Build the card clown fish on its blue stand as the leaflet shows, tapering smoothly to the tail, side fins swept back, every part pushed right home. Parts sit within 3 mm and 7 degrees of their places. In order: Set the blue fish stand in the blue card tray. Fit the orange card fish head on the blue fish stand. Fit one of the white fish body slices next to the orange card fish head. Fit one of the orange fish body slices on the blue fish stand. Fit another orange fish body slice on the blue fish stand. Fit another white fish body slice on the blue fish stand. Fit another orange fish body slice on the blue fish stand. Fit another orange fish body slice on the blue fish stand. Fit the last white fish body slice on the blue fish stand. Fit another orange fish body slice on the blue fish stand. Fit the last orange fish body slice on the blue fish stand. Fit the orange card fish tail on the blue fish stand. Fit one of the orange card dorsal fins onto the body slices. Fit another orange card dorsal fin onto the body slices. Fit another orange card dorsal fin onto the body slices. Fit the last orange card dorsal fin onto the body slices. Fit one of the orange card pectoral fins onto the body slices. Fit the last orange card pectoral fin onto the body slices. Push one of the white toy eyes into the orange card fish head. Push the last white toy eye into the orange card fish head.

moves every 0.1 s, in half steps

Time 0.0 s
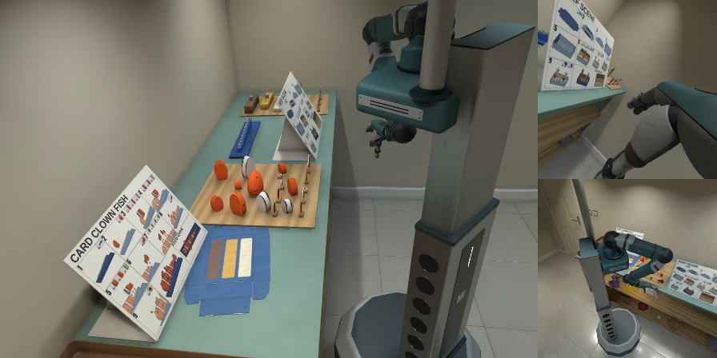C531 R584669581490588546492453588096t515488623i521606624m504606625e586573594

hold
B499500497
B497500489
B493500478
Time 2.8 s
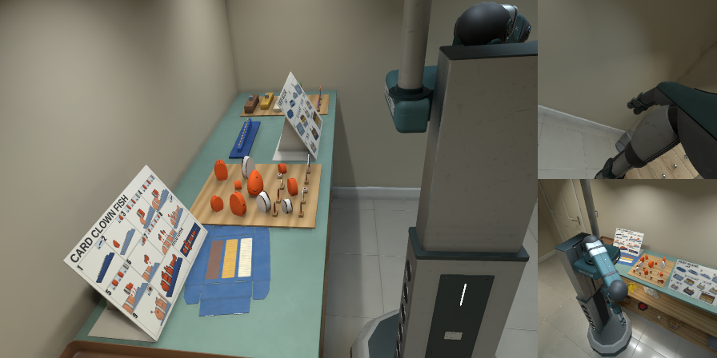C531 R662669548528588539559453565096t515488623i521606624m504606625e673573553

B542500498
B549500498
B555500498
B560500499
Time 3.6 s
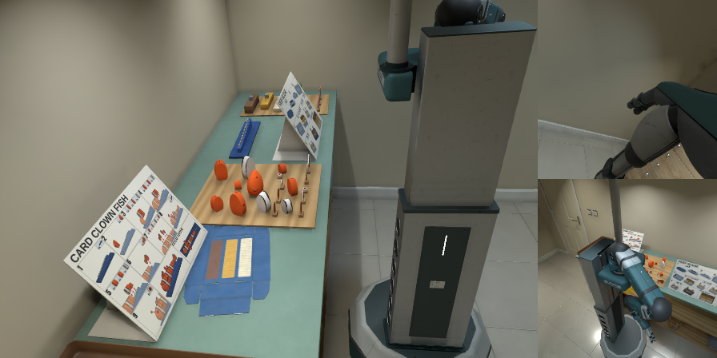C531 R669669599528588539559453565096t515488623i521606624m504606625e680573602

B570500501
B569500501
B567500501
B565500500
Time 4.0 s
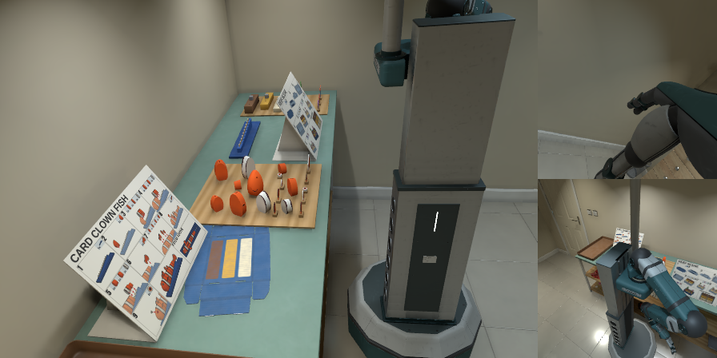C531 R673669629528588539559453565096t515488623i521606624m504606625e683573632

B561500500
B556500500
B551500500
B544500500
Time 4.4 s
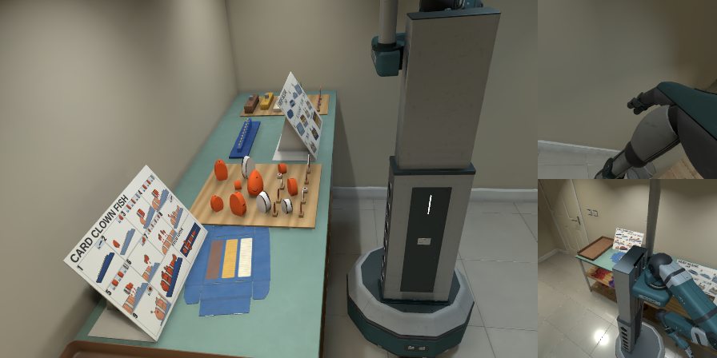C531 R676669653528588538559453565096t515488623i521606624m504606625e687573657

B537500501
B529500501
B521500500
B513500500
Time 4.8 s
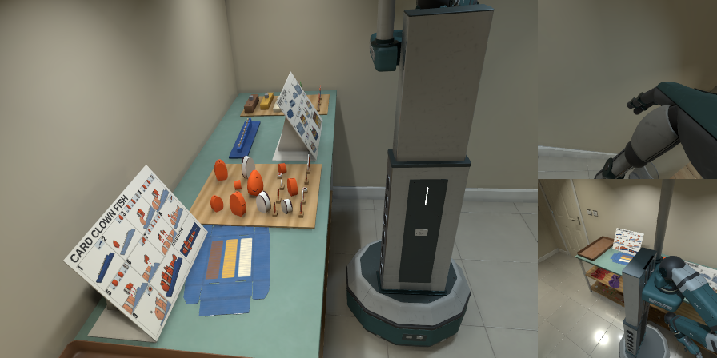C531 R677669664528588538559453565096t515488623i521606624m504606625e688573670

B506500502
B503500509
B505500521
B509500534
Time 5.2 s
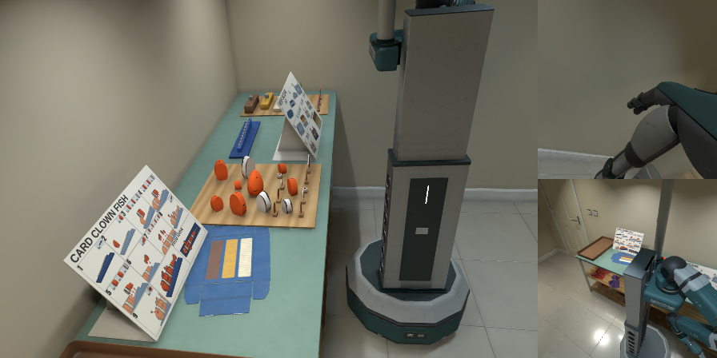C531 R675669668526588540557453567096t515488623i521606624m504606625e687573674

B513501546
R499500502 B517501556
B520501563
B521501569
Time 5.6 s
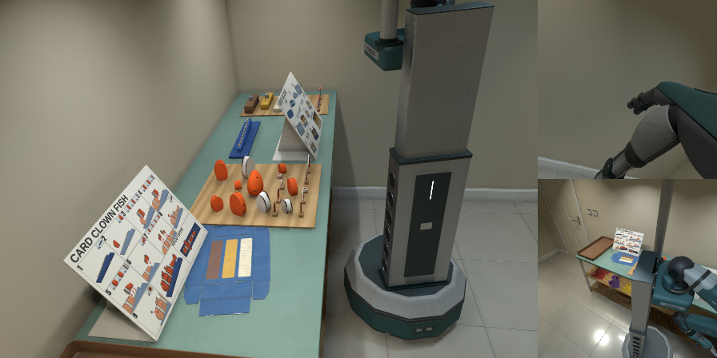C531 R661669682519588544544453576096t515488623i521606624m504606625e673573688

R499500502 B522502574
B523502576
B523502573
B521502569
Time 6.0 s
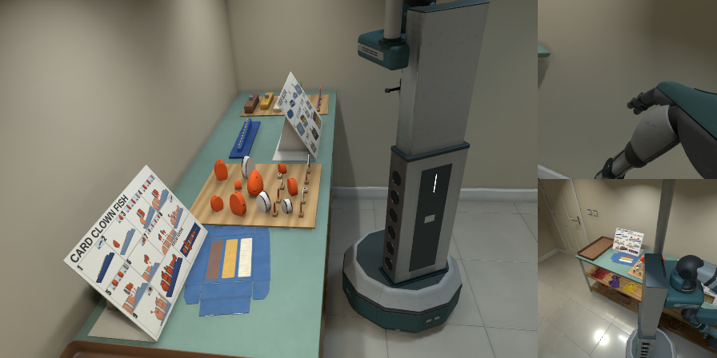C531 R640669696508588547526453584096t515488623i521606624m504606625e650573705

B519501564
B517501556
B514501546
B510501535
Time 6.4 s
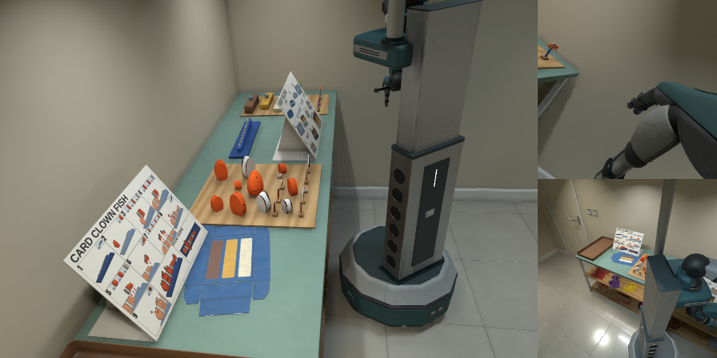C531 R624669702501588547512453587096t515488623i521606624m504606625e631573713

B506501522
B503501510
R503500499
hold
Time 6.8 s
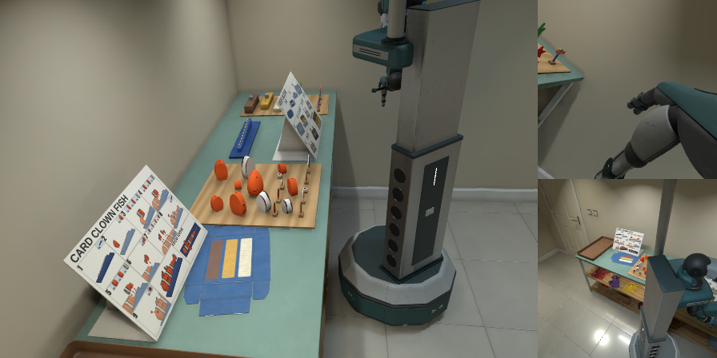C531 R622669703500588547510453588096t515488623i521606624m504606625e627573715

R500500500
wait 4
Ri501500500
Ri502500500m501500500
Rm502500500
hold
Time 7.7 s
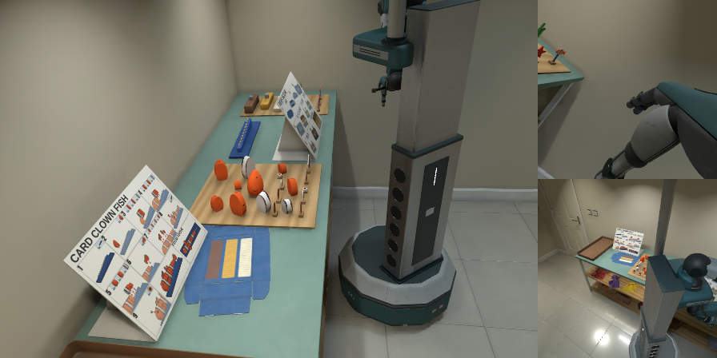C531 R622669703500588547510453588096t515488623i523605624m505606625e627573715

Ri501500500
hold
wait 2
R496476504498498499500t500511501i500485501m500488500
R489450512496496500500
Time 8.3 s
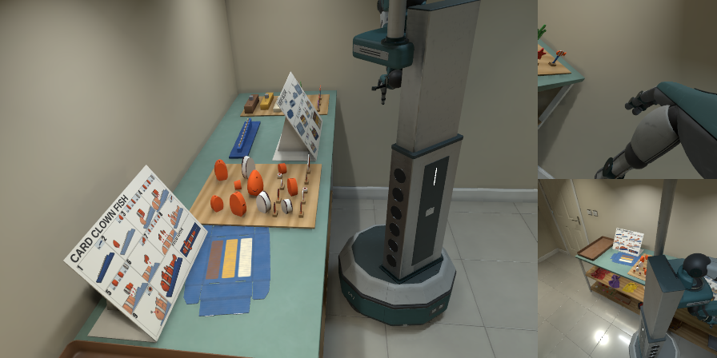C531 R621665704499589546509454588088t515494624i524596626m506599625e626570715

R481422524496492500500t500514501i500488500m500488500
R474404538496488498500t500512500m500489500
R459414562495484497500t500505500i500495500m500495500
R444434579493480496500t500504500m501495500
